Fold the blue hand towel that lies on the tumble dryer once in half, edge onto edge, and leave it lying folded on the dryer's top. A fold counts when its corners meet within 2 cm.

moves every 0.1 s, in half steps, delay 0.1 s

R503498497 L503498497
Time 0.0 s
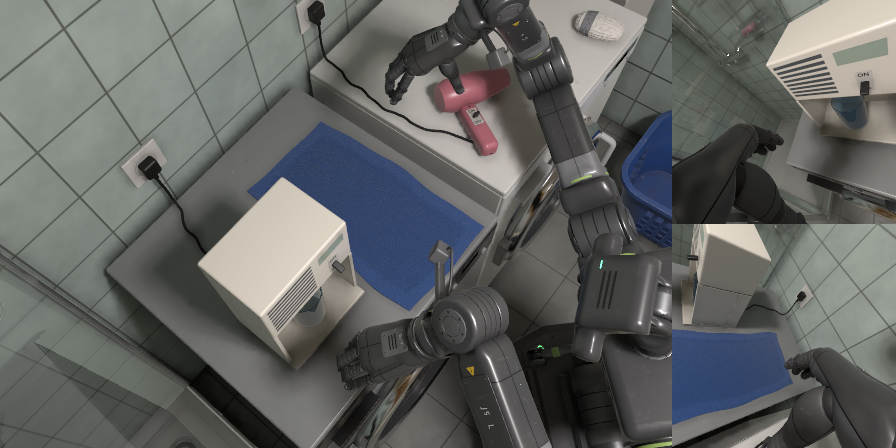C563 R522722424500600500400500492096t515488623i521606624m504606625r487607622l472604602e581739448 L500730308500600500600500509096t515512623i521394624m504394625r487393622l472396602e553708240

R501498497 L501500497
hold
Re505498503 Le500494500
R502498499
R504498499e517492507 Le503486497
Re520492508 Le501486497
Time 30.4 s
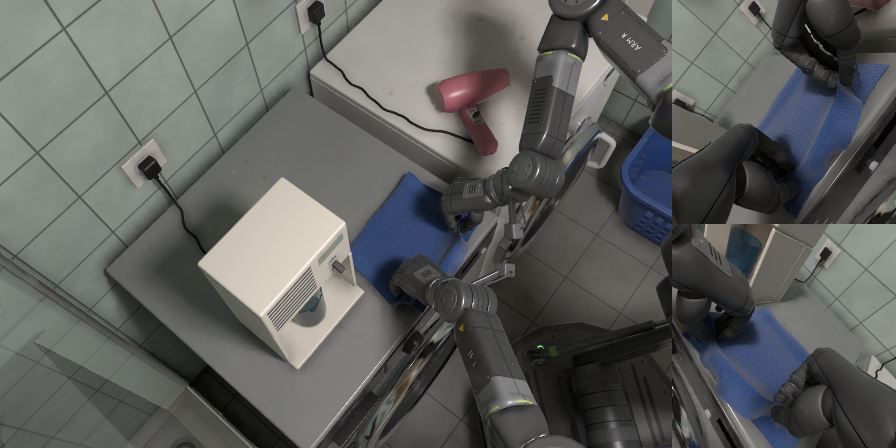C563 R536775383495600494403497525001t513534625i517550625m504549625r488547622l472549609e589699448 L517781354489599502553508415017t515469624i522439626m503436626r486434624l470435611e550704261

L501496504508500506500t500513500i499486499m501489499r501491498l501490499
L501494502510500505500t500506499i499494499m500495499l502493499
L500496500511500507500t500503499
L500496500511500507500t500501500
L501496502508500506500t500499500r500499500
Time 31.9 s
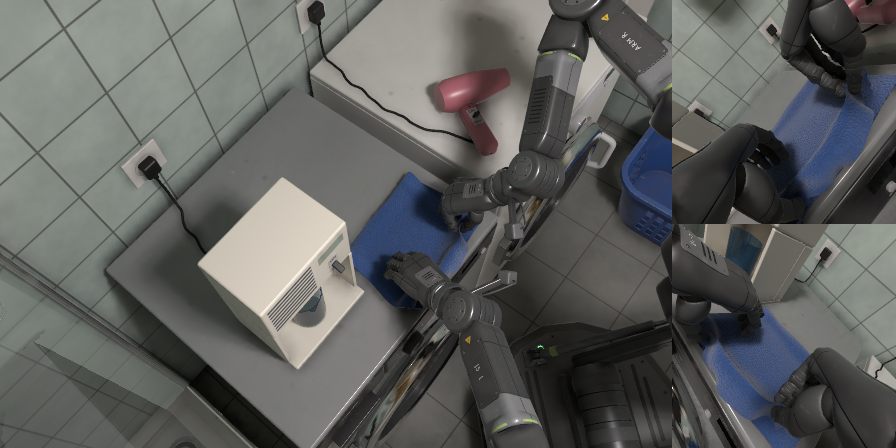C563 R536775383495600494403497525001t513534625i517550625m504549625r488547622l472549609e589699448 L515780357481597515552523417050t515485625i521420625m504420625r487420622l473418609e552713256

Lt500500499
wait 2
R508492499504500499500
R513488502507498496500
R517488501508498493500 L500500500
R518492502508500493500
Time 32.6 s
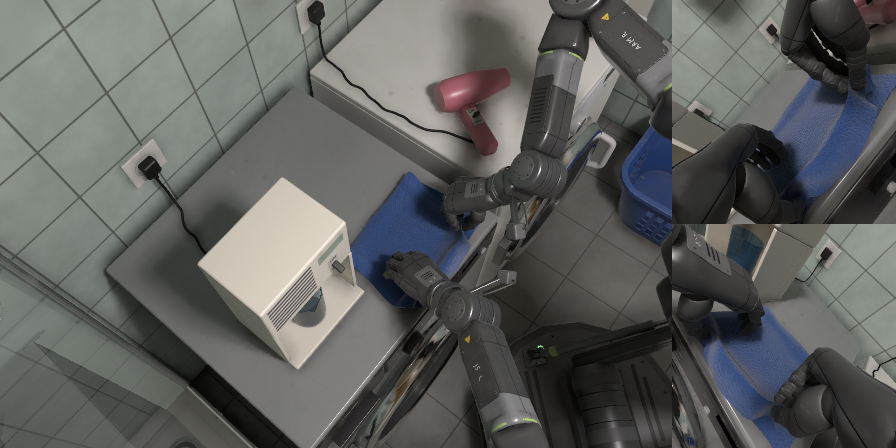C563 R538773383497600496403498524001t514534625i517550625m504549625r488547622l472549609e589698448 L515780357481597515552523417050t515485624i521420625m504420625r487420622l473418609e552713256

R518496504508500493500 L502500499
R519498506509500495500
R521500506508500493500 Lt501500501
R523500505508500493500 L501500497
R516500503
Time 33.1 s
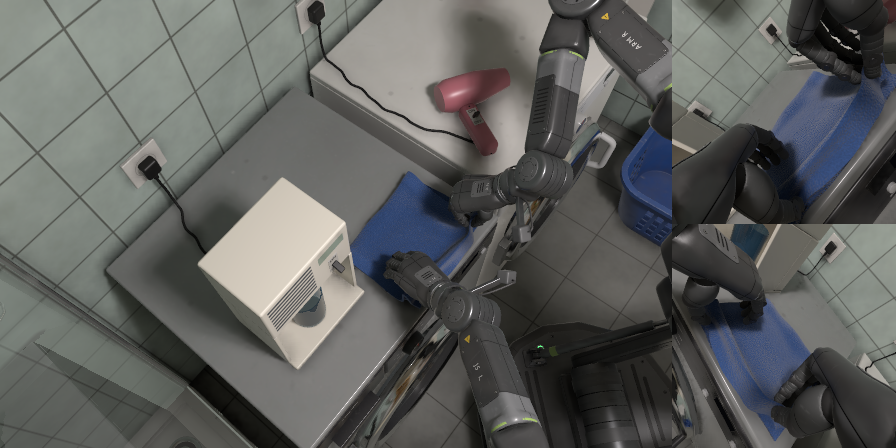C563 R542773384502600503403501524001t514534625i517550625m504549625r488547622l472549609e588698448 L515780357481597515552523417050t516485624i521420625m504420625r487420622l473418609e552714256

R507498502504500499500
Lt499501500
R502498499 L499500498t498502500
hold
R502502499
R502510499 Lt498502500
R502516499
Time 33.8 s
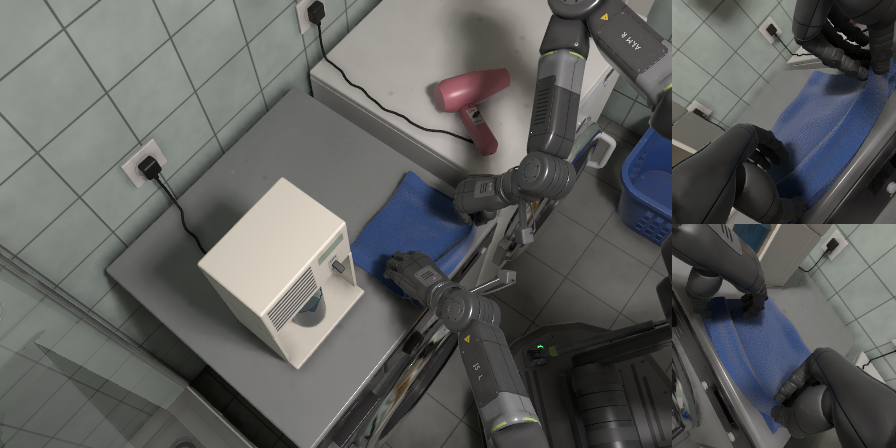C563 R544774385503600505403502524001t514534625i517550625m504549625r488547622l472549609e588698448 L515780357481597515552523417050t516485625i521420625m504420625r487420622l473418609e552714256

R502518499
R498516501 Lt497503499
R494516500
R490514501
R490514501 Lt498502500
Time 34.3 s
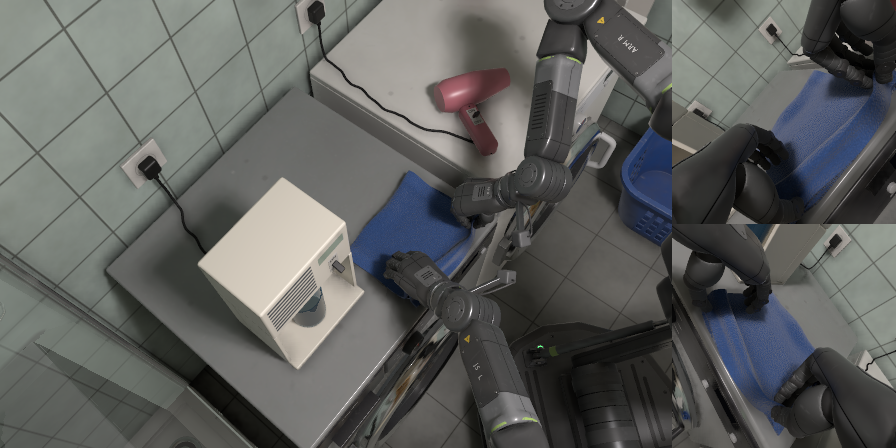C563 R543777386503600505403502524001t514534625i517550625m504549624r488547622l472549609e587699447 L515780357481597515552523417050t515485624i521420625m504420625r487420622l473418609e552714256

R492510501
R496504499
hold
hold
R502494499 L501500497t499501501
R502490499 Lt500501501
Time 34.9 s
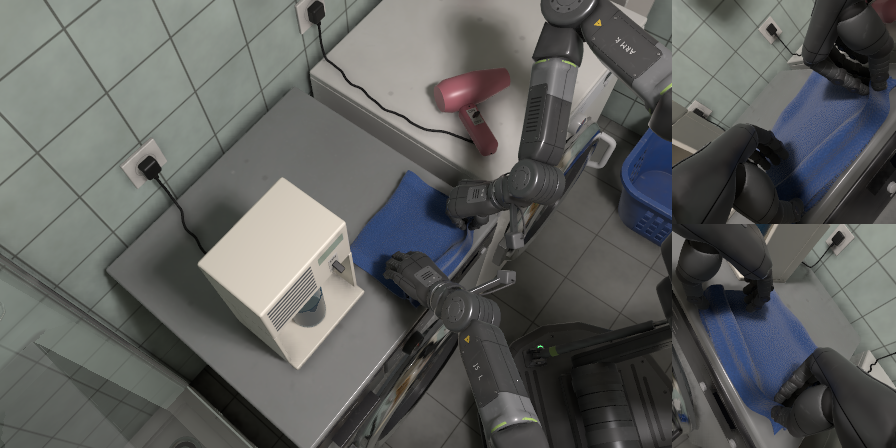C563 R541780386504600505403502524001t514534625i517550625m504549624r488547622l472549609e586700447 L515780357481597515552523417051t514486624i521420625m504420625r487420622l473418609e552714256

R503488501
R501488502
R501490504
R501490504
R501494504
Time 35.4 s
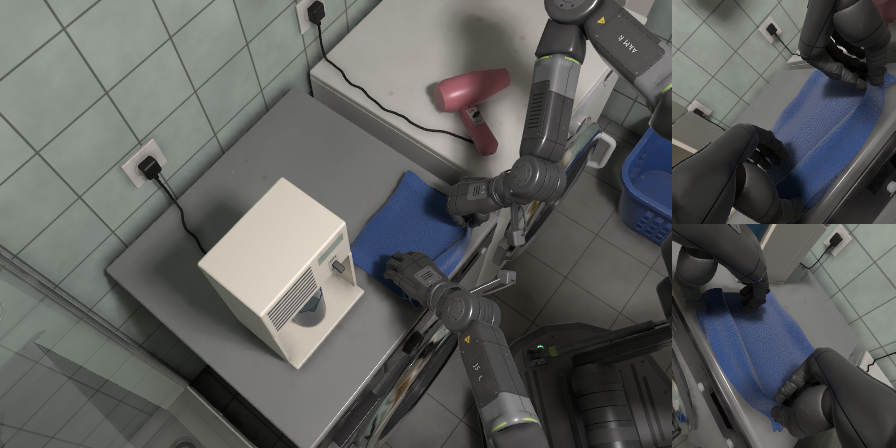C563 R541778387503600505403502524001t514534625i517550625m504549624r488547622l472549609e587699448 L515780357481597515552523417050t514486625i521420625m504420625r487420622l473418609e552714256

Lt500502500
hold
hold
R499498498501500502500
R497498499501500504500t503514495i503493497m500504500r499508501l498507501
R497496499502500506500t502495499i503511501m500516501r499520501l498519502
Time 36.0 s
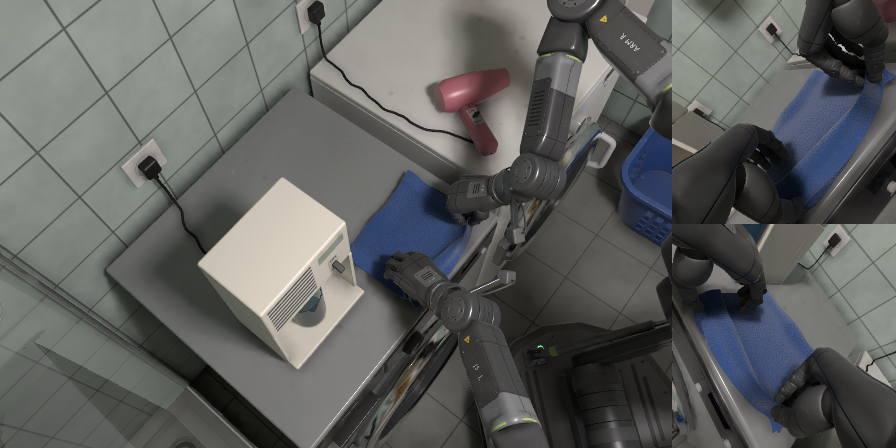C563 R541778387503600505403501524001t514534625i517550625m504549624r488548622l472549609e588699448 L515780357481597515552523417050t515486625i521420625m504420625r487420622l473418609e552714256

R498496501502500506500t501482500i502525501m500527501r499532501l499527501
R497496499502500506500t500478500i502525500r500523500l502525499 Lt500502499
R497498499502500506500t500483500i501519499m501515500r501510498
R497498499500500506500t500493500i501509499m500507500r501505498l502507498e497494499
R496496499500500506500t500499500r501503499e499496498
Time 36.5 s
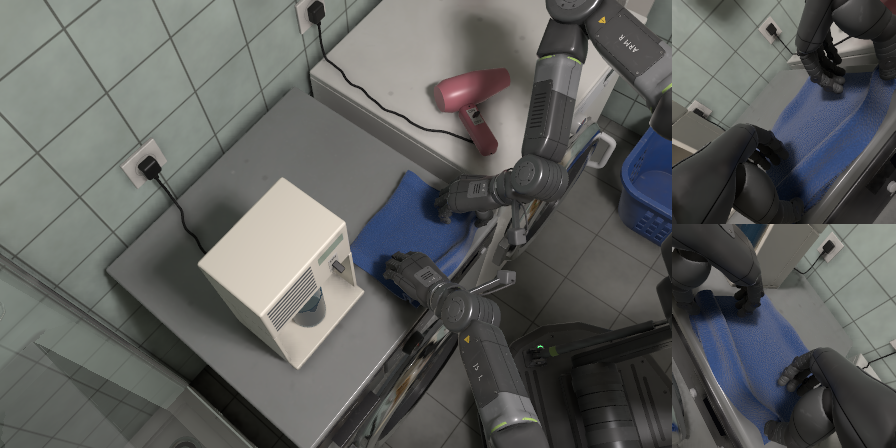C563 R540777388499600506403497524045t515515624i521575626m504576625r487577623l472579610e588700448 L515780357481597515552523417051t515486624i521420625m504420625r487420622l473418609e552714256

R496496499502500506500m500502500
R497496499502500506500l500501500 Lt501501501
R497498499 L502500499
R497496499501500504500
R496496499
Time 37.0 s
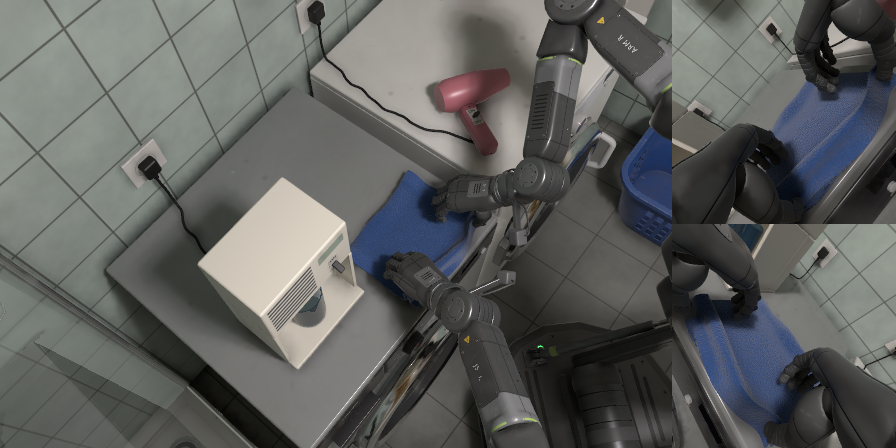C563 R539777388494600507403493524050t515514624i521579625m504580625r488580622l472582609e587699448 L515780357481597515552523417051t515486624i521420625m504420625r487420622l473418609e552714256

R496496499
R496498499
R496498499
R496498499
R496496499
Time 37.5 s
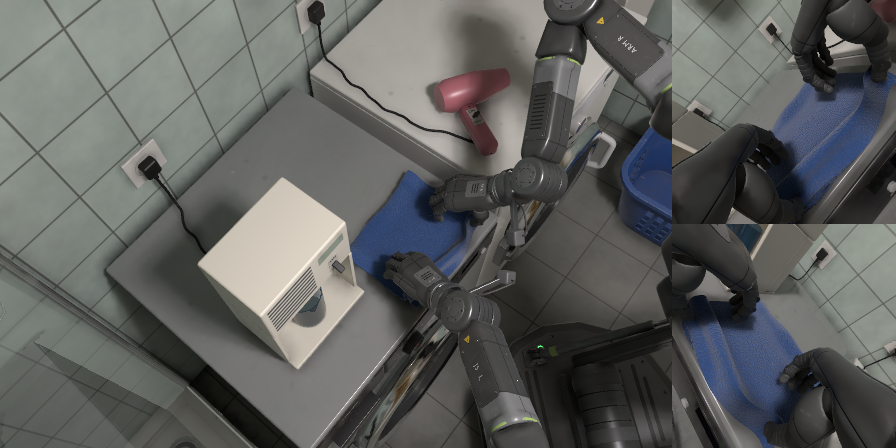C563 R537777388493599508403492524050t515514624i521579625m504580625r488580622l472582609e587699448 L515780357481597515552523417051t515486624i521420625m504420625r487420622l473418609e552713256

hold
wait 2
L502496499
L502492499
L503488497
L505482496
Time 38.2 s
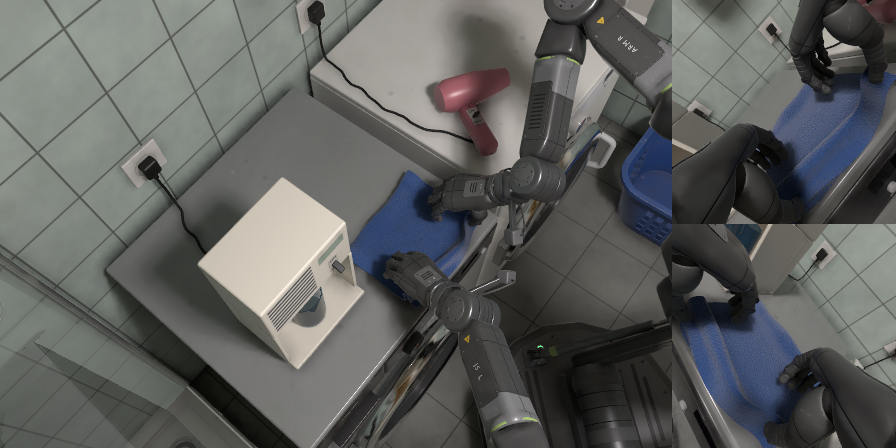C563 R537777388493599508403492524050t515514624i521579625m504580625r488580622l472582609e587699448 L515780357481597515552523417051t515486624i521420625m504420625r487420622l473418609e552713256

L506476494
L507470496t500499500
L505478496
hold
hold
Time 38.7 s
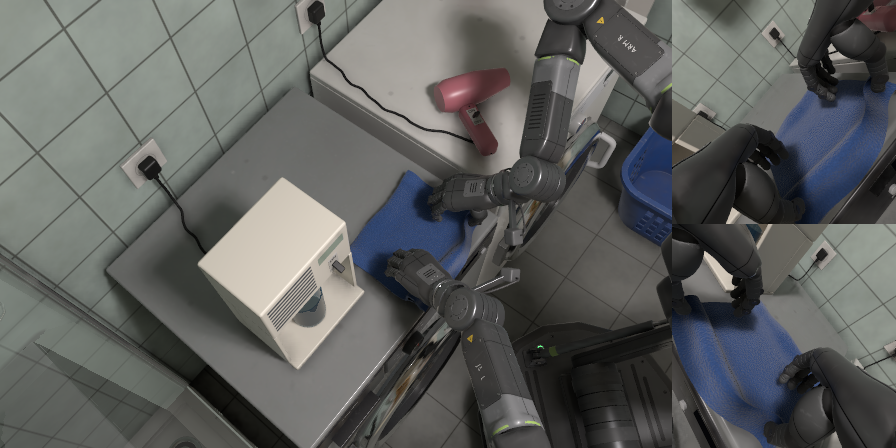C563 R537777388493599508403492524050t515514624i521579625m504580625r488580622l472582609e587699448 L515775356481597515552523417051t516486625i521420625m504420625r487420622l473418609e552711255

hold
L505504496
L507510496
L508516497
L502514499
L497510505
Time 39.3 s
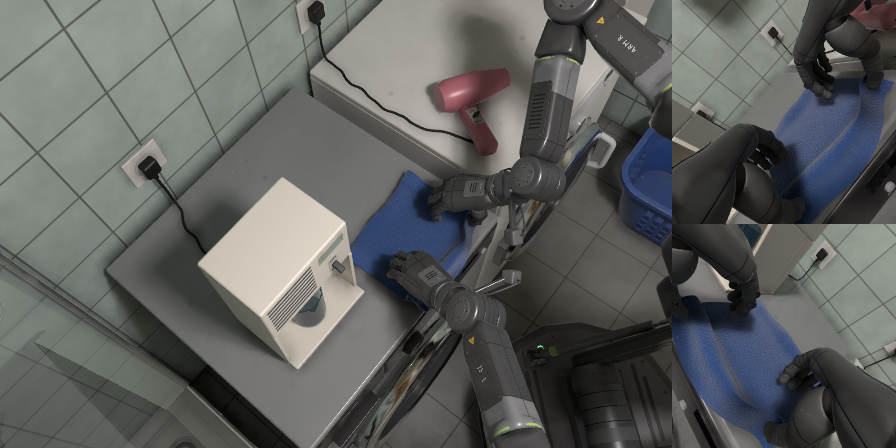C563 R537777388494599508403492524050t515514624i521579625m504580625r488580622l472582609e587699448 L516777356481597515552523417051t516486625i521420625m504420625r487420622l473418609e552712254

L492504509
L489500512
L487498513
L487496511
L485496511
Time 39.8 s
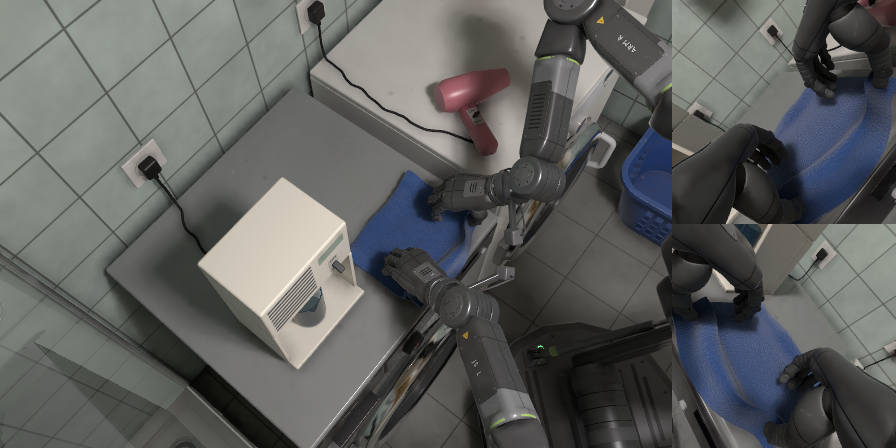C563 R537777388493599508403492524050t515514624i521579625m504580625r488580622l472582609e587699448 L514779359481597515552523417051t516486625i521420625m504420625r487420622l473418609e552713257

L484498514
L482498515
L489498510
hold
hold
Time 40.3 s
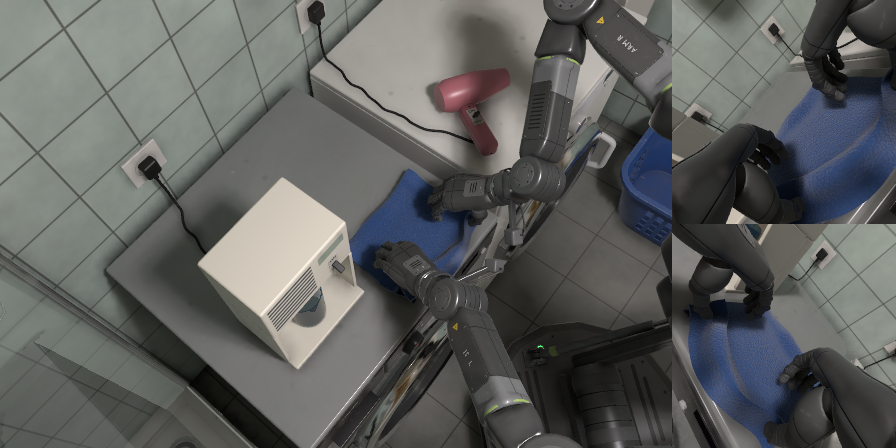C563 R537777388494599508403492524050t515514624i521579625m504580625r488580622l472582609e587699448 L510779362481597515552523417051t516486625i521420625m504420625r487420622l473418609e551712262

L501498497
hold
L501498497
L505500496
hold
L504502494
hold
L503502497
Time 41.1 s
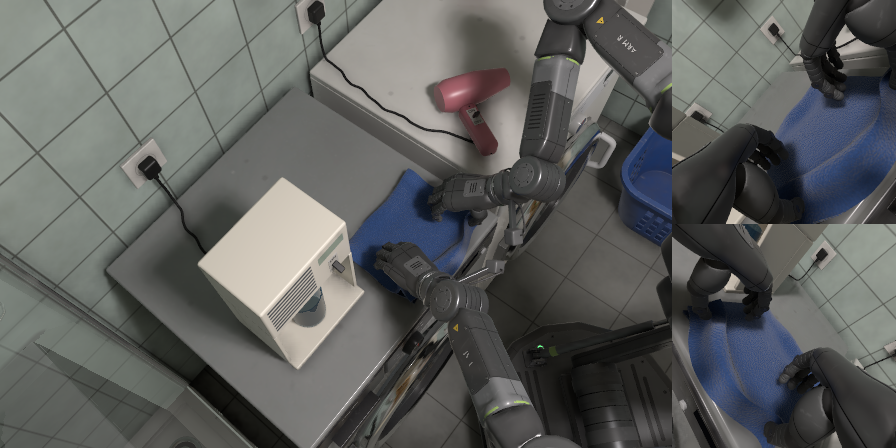C563 R537777388494599508403492524050t515514624i521579625m504580625r488580622l472582609e587699448 L510779361481597515552523417051t515486625i521420625m504420625r487420622l473418609e552712262

hold
L501502497t499500500
L503502497
L506502494
L509500489
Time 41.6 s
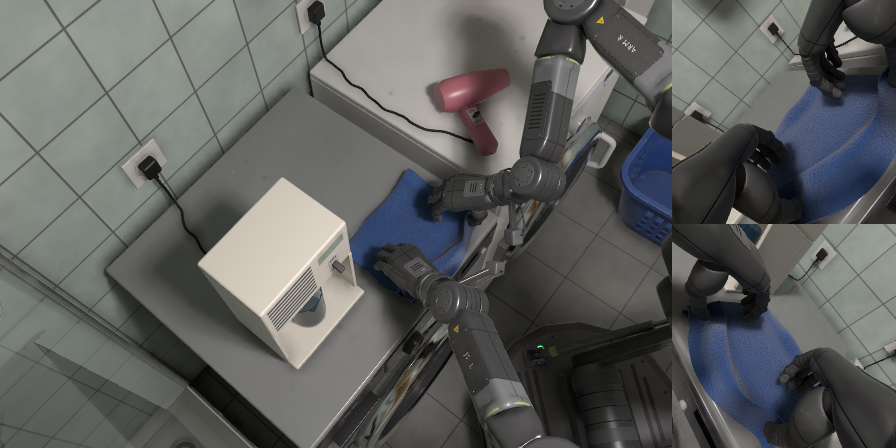C563 R537777388493599508403492524050t515514624i521579625m504580625r488580622l472582609e587699448 L510780361481597515552523417050t515485624i521420625m504420625r487420622l473418609e552713262

L510500486
L513502487t500502500
L513504487
L513504487t501503500
L511502488
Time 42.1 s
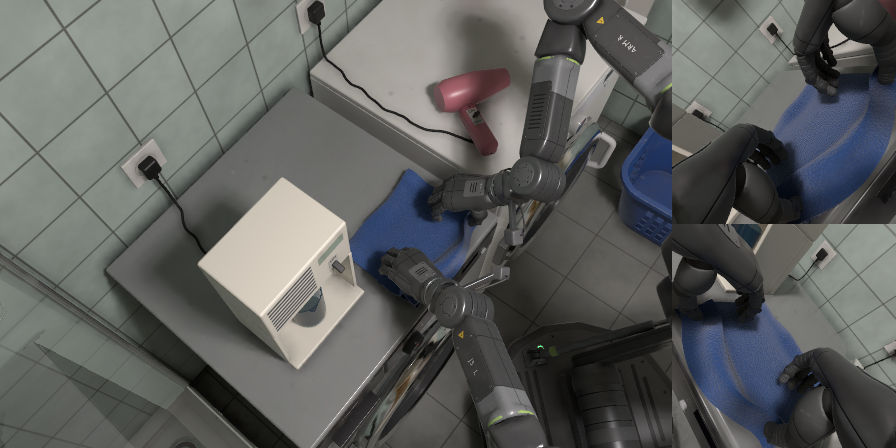C563 R537777388493599508403492524050t515514624i521579625m504580625r488580622l472582609e587699448 L513780359481597515551523417049t514484624i521420625m504420625r487420622l473418609e552714258

L509502490t501504500
L506504494
L504504494t501505500
hold
hold
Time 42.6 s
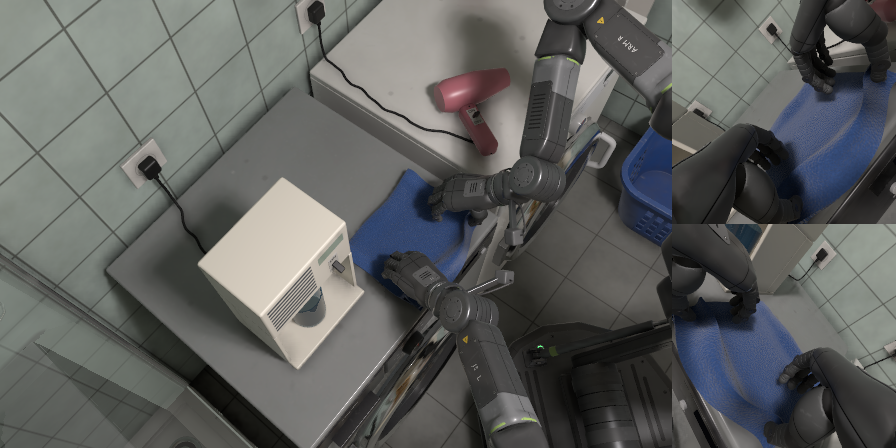C563 R537777388493599508403492524050t515514624i521579625m504580625r488580622l472582609e587699448 L514780357481597515551523417048t514484624i521420625m504420625r487420622l473418609e552715257

Lt502506501
hold
L501502497t502506501
R501494497 L501500497
R502488499 L503496497
R501480502500498500500 L503488495
R499472504500496500500 L501480491
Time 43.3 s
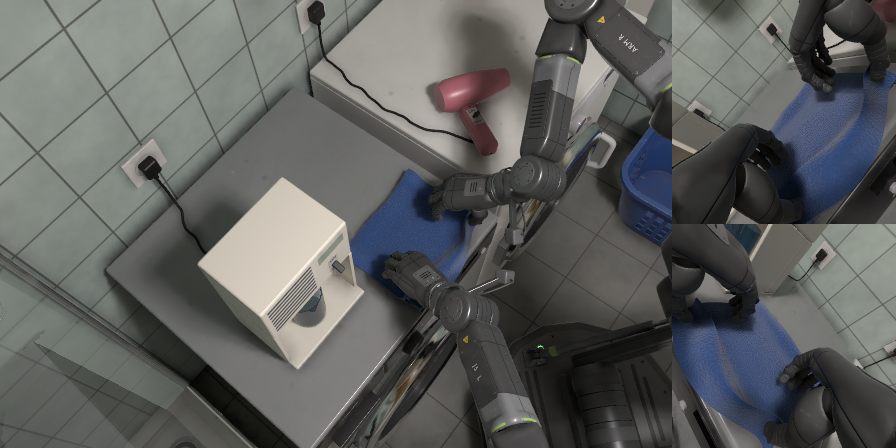C563 R537776388494599508403492524050t515514624i521579625m504580625r488580622l472582609e587699448 L514780357481597515552523417051t515487625i521420625m504420625r487420622l473418609e552714256

R499460511500494500500 L501468485
R500450519500492500500 L501456478t500500499
R499444523500490500500 L502446476t499497499
R500442525501488502500 L502442476t499496500
R499440523500486500500 L501436477e496446480
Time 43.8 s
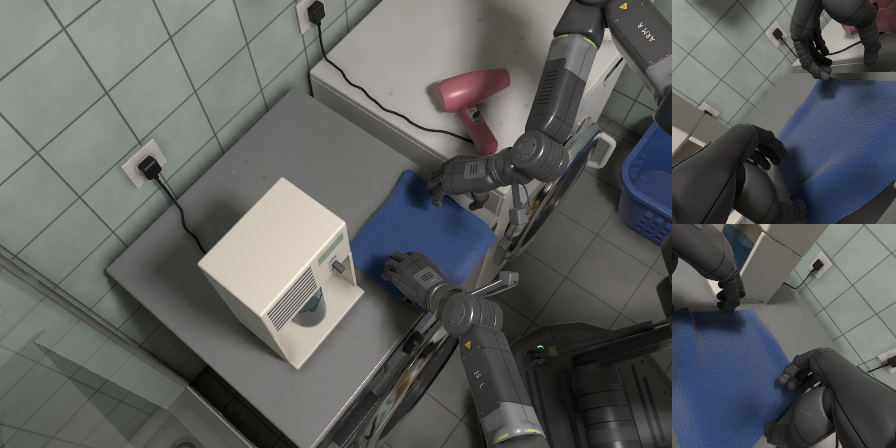C563 R536766393493600507402492518050t515514624i521579625m504580625r488580622l472582609e597696452 L514771353481597515551523417053t516488624i521420625m504420625r487420622l473418609e552709252

R499438523500486500500 L501432477
R498436524500488500500 L501424478
R499440523500490500500 L501424478
R499456515500492500500 L502444487
L502474493
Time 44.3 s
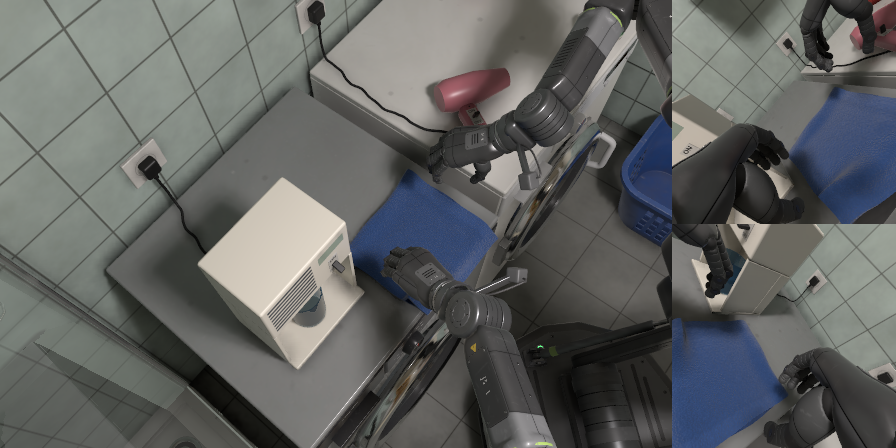C563 R536752398493600506401492508050t515514624i521579625m504580625r488580622l472582609e612696455 L514755348480597515551523417051t515486625i521420625m504420625r487420622l473418609e551696246

hold
R500500500
hold
hold
R503498497498528501500t500497500i500503500m500502500r500503500l500503500 L501498497503500503500t500503500i500497500m500497500r500497500l500497500
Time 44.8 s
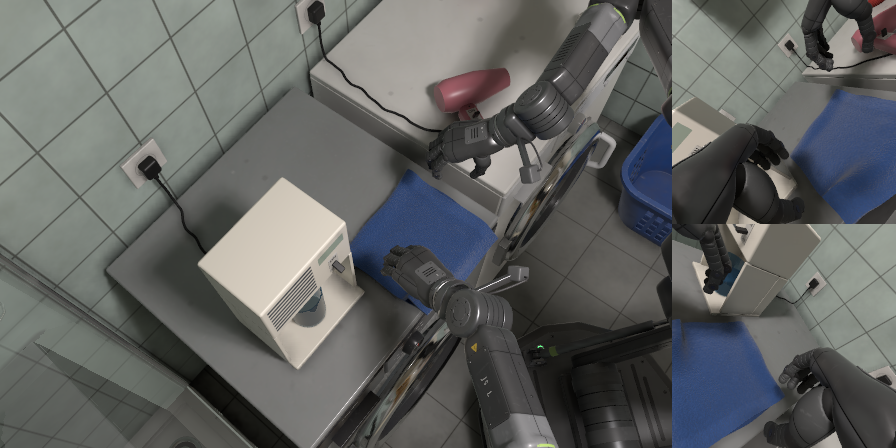C563 R536751399493600506401492507050t515514624i521579625m504580625r488580622l472582609e614696455 L514753348481597515552523417051t515486625i521420625m504420625r487420622l473418609e551694245

R503498497497554499500t500493500i500508500m500507500r500508500l500507500 L503498497508498504500t500506500i500494500m500494500r500494500
R500500494497570497500t500493500i500507500 L503500495510496505500l500497500
R500502494497572497500 L503504495510496505500l500497500
R502502493497574497500e401480468 L503506497510496505500
R504504492497574497500 L508504499510496505500
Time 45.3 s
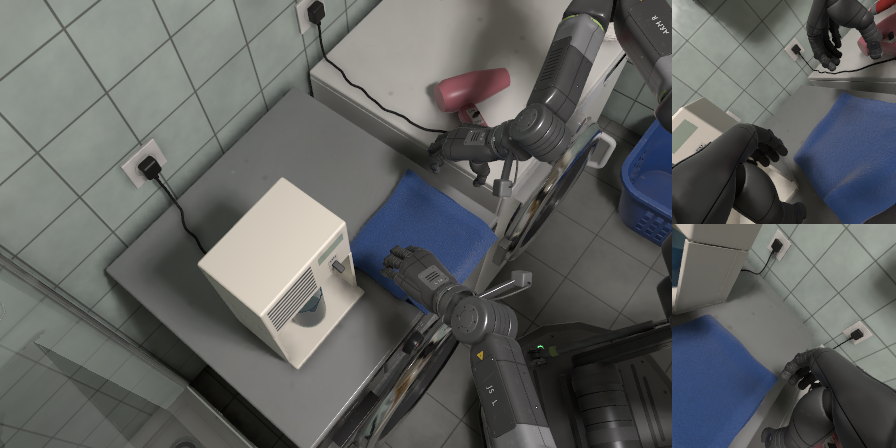C563 R536751399497600506414494550064t515507624i521586625m504586625r488587622l472589609e600694453 L514754348477595520552529420062t515491625i521415625m504415625r487414622l473413609e552699242

R504504492497574497500 L508504499510496505500
R506506492496572495500e421490459 L508506497510496505500
R508504491496572495500e434492461 L509506497508496506500
R508504491497572497500e441488463 L510506499508496506500
R511508488492578501500e454474463 L512504498510496505500
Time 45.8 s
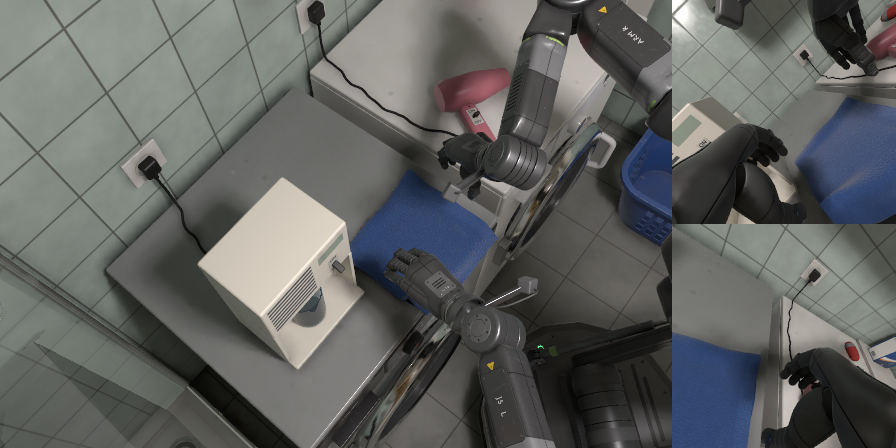C563 R537753397503600502457499590064t515507624i521587625m504586625r488587622l472589609e580690444 L515755348473592527554538424062t515492625i521415625m504414625r487414622l473412609e554708239

R515510487486586503500e464464468 L515508499511496507500
R518512484483590506500e475472477 L518512498513496506500
R521514480483590506500e489490491 L521514499511496507500
R524516477483590506500 L522514501511496509500e521552493
R527522474481590506500 L523520501511496509500
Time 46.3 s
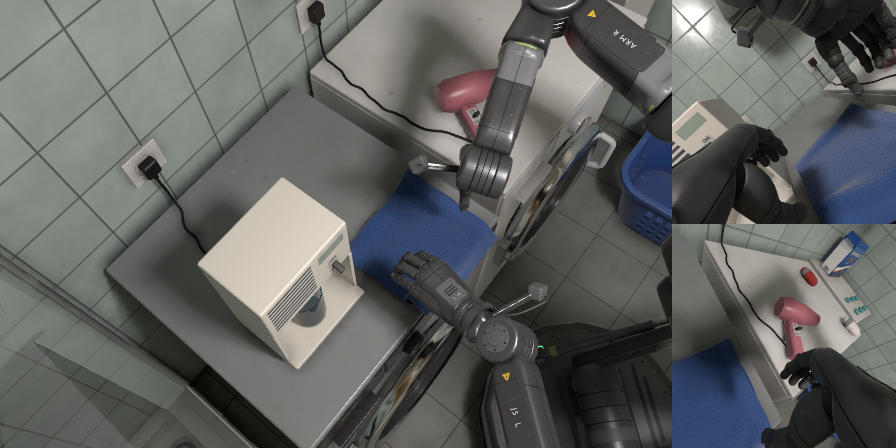C563 R540756393497599490526511596064t515507624i521587625m504586625r488587622l472589609e572685437 L518758348467588534554547430062t515492625i521415625m504414625r487414622l473412609e558719237

R526520472482592508500 L525516500513496508500
R528524471482590508500 L525520500513496506500
R530526471486588515500 L528522501511496507500
R532530468491586522500 L525524500511496507500
R535536465494588527500 L528528501511496509500
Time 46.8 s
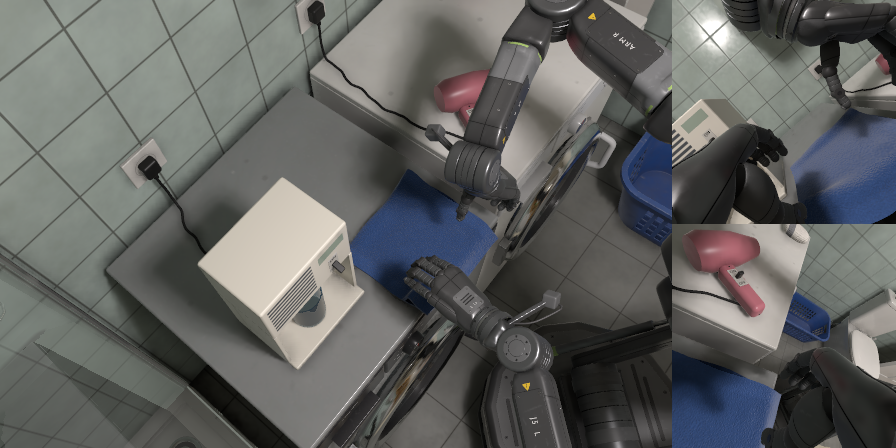C563 R545762387481597485578525558064t515507624i521587625m504586625r488587622l472589609e574689440 L523762349462583540553556436062t515492625i521415625m504414625r487414622l473412609e565733235

R534538463494586527500 L528532501511496509500
R530540465494586527500 L526534502509496508500
R525540468494584527500 L523534499509496508500
R519540475496576527500 L515532499511496507500
R513538483499562522500 L510532499511498507500e542542505
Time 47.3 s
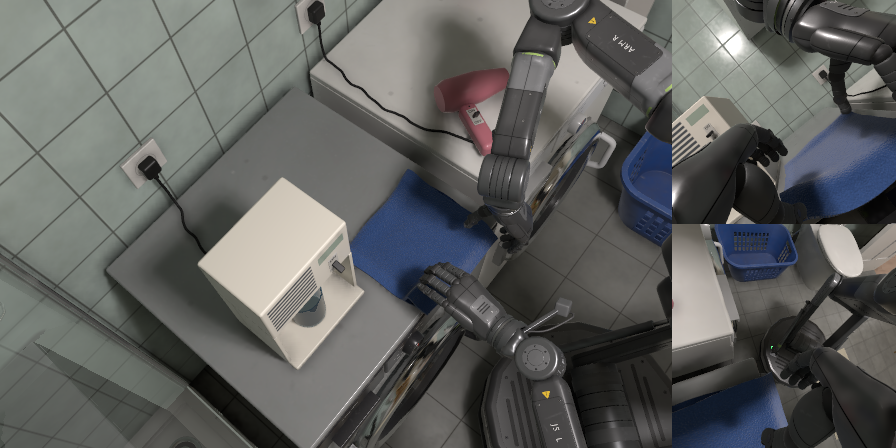C563 R551772379453588508587547489064t515507624i521587625m504586625r488588622l472589609e577695442 L529771350455576546551565444062t515492625i521415625m504414625r487414622l473412609e575747235

R509536489501544516500 L504528499508498506500e535534505
R506534492504530513500 L504528499506500506500e534530506
R504532492506522513500 L504526499506500504500
R503532495506520513500 L503526497506500504500
R503530495506520513500 L501524497506500504500
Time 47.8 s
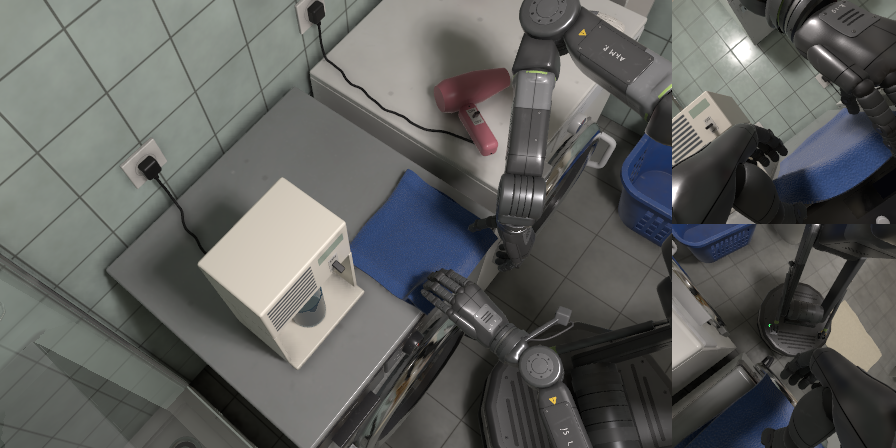C563 R552780378447581526573559465064t515507624i521587625m504586625r488588622l472589609e575700440 L530777350451571550549570448062t515492625i521415625m504414625r487414622l473412609e585756236

R503528497506518511500 L501524497506500506500
R503518495503512508500 L502516499
hold
hold
hold
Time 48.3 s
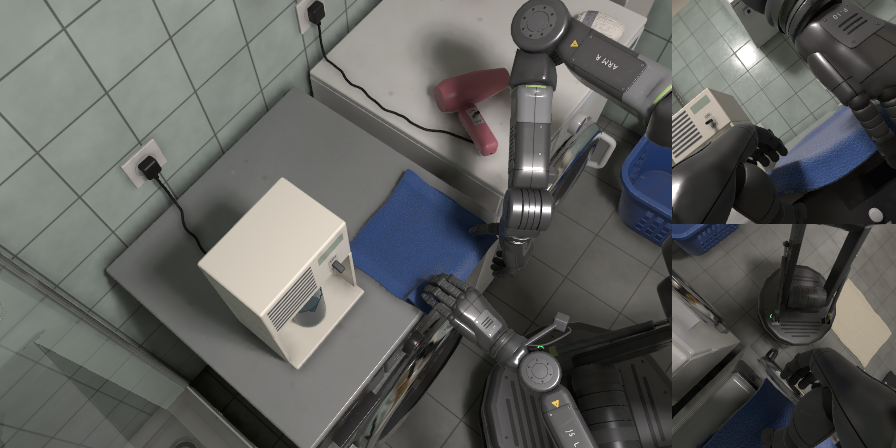C563 R553785378445577534565564459064t515507624i521587625m504586625r488588622l472589609e572704438 L530782350449568553547573451062t515492625i521415625m504414625r487414622l473412609e592762238

R497502503 L496502501
R494504506 L493506504
R491506510 L490506508
R489504510 L489506510
R485502511 L485502511
R481500513 L483500512
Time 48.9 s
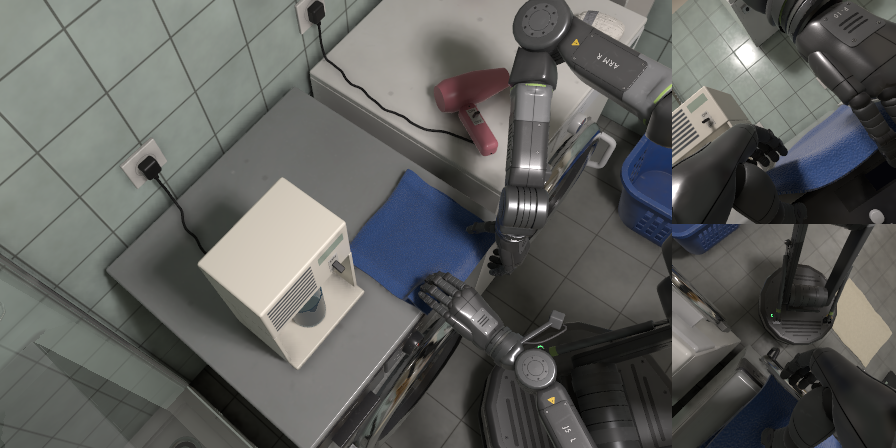C563 R551786379445577534565564459064t515507624i521587625m504586625r488588622l472589609e574704439 L528783351449568553547573451062t515492625i521415625m504414625r487414622l473412609e592762240

R481498513 L483498512
R485498511 L484498510
R490492508 L489492506
R495484504 L494486502
R498476501e501482502 L498480501
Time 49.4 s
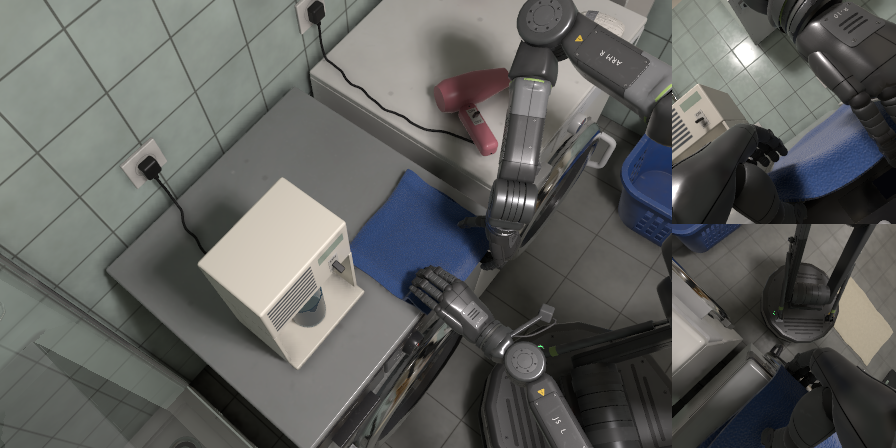C563 R547786382445577534565564459064t515507624i521587625m504586625r488588622l472589609e575703440 L525783355449568553547573451062t515492625i521415625m504414625r487414622l473412609e589762244

R499470498e501480502 L500478500
R499470498e503484503 L500476500
R499472498 L498478501
R499476498 L496480501
R499476498 L496480501
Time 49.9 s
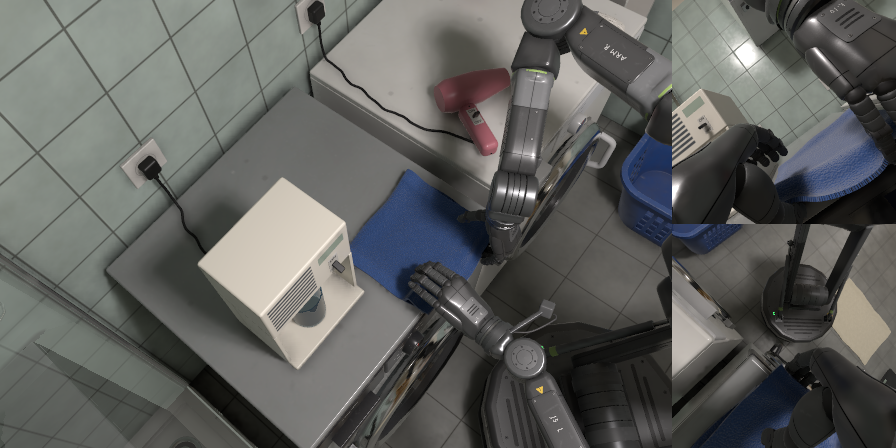C563 R547781383445577534565564459064t515507624i521587625m504586625r488588622l472589609e576700441 L524778355449568553547573451062t515492625i521415625m504414625r487414622l473412609e586760243

R502480499 L496484501
R500482500 L496488501
R500486500 L495490504
R499488498 L495492504
L495494504
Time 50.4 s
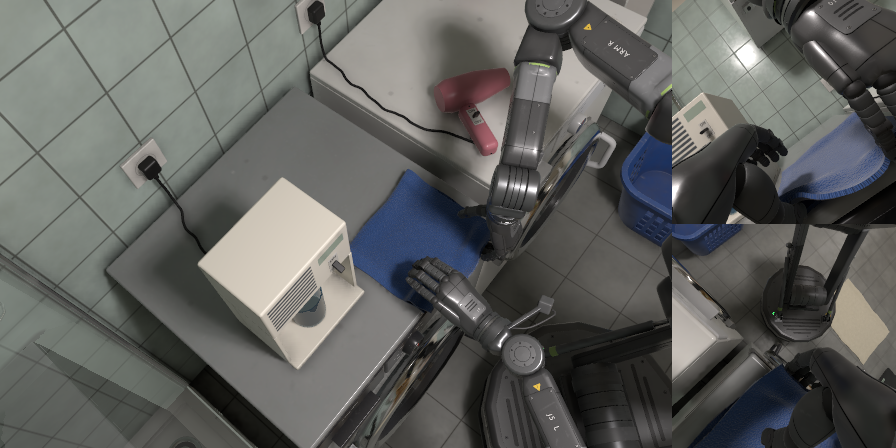C563 R547776383445577534565564459064t515507624i521587625m504586625r488588622l472589609e577698442 L523775356449568553547573451062t515492625i521415625m504414625r487414622l473412609e583758243

hold
hold
hold
R503500497t500504500i500497500m500497500r500497500l500496500 L503500497t500498500i500504500m500503500r500503500l500502500
R505502496t500506500i500495500m500495500r500495500l500494500 L504502494t500495500i500506500m500505500r500505500l500504500
R507502496i500495500m500495500 L504502494e499498496
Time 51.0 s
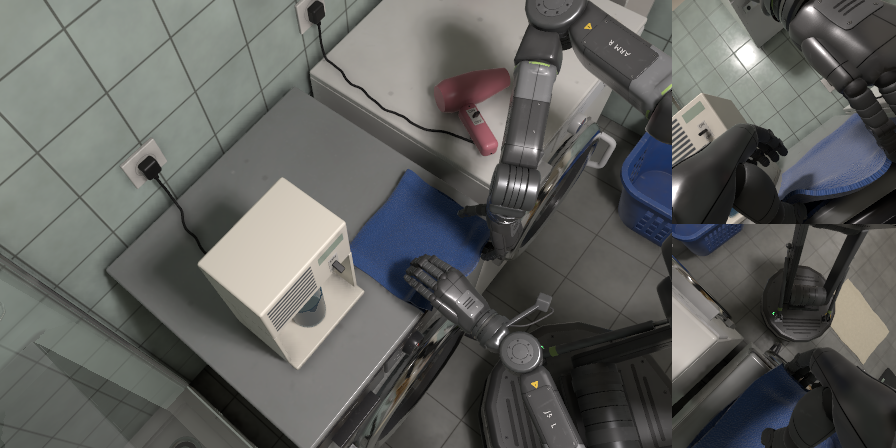C563 R547776383445577534565564459064t515508624i521586625m504586625r488587622l472588609e577698442 L522775357449568553547573451062t515491625i521415625m504415625r487415622l473413610e583757244

R505502496t500505500i500495500m500495500r500495500l500495500 L504502494t500496500i500505500m500505500r500505500l500503500
R505502496t500504500i500495500m500495500r500495500l500494500 L504502494t500496500i500505500m500505500r500505500l500503500
R505504496t500504500i500495500m500495500r500495500l500494500 L504504494t500496500i500505500m500505500r500505500l500503500
R507502496t500504500i500495500m500495500r500495500l500494500 Lt500496500i500505500m500505500r500505500l500503500
R507502496t500504500i500495500m500495500r500495500l500494500 L503504497t500496500i500504500m500505500r500505500l500503500
